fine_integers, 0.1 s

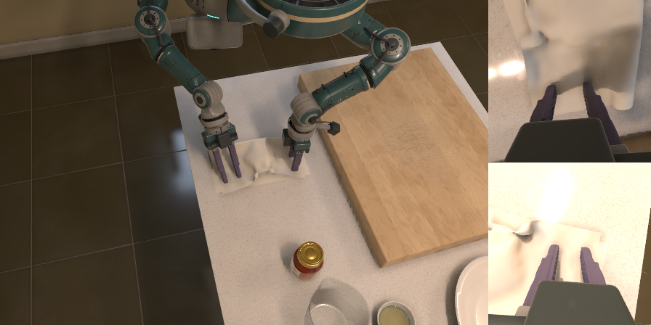R 355 213 16, 32 50 -81, 84 -54 0, 28. L 224 331 14, 0 0 -100, -80 -60 0, 34. Camera 836 514 1029, -45 -25 -86, -52 86 2
35471,21262,1604,-24010,-13035,-7864,2758,22364,33129,1365,28126,-13987,17,3393

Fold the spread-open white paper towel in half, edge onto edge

35694,20487,1406,-24545,-12362,-7995,2758,21809,33166,1265,28504,-13175,-120,3396
